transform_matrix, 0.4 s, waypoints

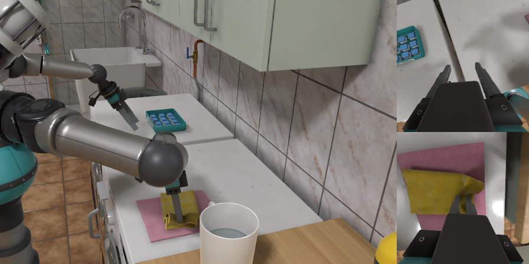R 261 -386 876, 8 -16 -98, -85 -53 1, 15. L 573 -34 972, 28 -47 -84, -86 -52 0, 60. Camera -544 -799 1542, 83 37 -41, 42 -91 3
right matrix: 0.521 -0.850 0.083 0.261 -0.835 -0.527 -0.159 -0.386 0.179 0.013 -0.984 0.876; gripper: 0.015
left matrix: 0.431 -0.857 0.283 0.573 -0.717 -0.516 -0.469 -0.034 0.548 -0.001 -0.837 0.972; gripper: 0.060

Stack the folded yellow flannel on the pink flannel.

right matrix: 0.523 -0.849 0.070 0.251 -0.834 -0.527 -0.163 -0.392 0.176 0.027 -0.984 0.873; gripper: 0.035
left matrix: 0.442 -0.851 0.283 0.572 -0.714 -0.525 -0.464 -0.035 0.543 0.003 -0.840 0.972
